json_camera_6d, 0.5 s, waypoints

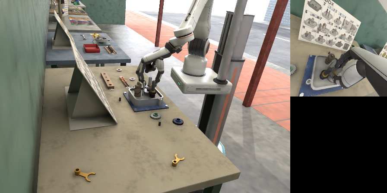R 24 -74 1131, -10 91 41, -98 -15 9, 33, tips 20 40 177, 34 92 178, 9 98 178, -15 60 80, -31 59 72. Base. Camera 534, 9 -89 -45
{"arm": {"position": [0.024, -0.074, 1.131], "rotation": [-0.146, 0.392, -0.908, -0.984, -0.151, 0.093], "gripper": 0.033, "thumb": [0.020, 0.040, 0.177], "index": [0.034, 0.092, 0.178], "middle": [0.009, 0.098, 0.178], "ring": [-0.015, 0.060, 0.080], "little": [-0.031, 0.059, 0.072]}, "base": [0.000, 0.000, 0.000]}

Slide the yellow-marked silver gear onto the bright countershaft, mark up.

{"arm": {"position": [0.024, -0.065, 1.135], "rotation": [-0.146, 0.390, -0.909, -0.984, -0.152, 0.092], "gripper": 0.019, "thumb": [0.023, 0.062, 0.171], "index": [0.032, 0.081, 0.175], "middle": [0.009, 0.089, 0.175], "ring": [-0.015, 0.061, 0.079], "little": [-0.030, 0.059, 0.072]}, "base": [0.000, 0.000, 0.000]}
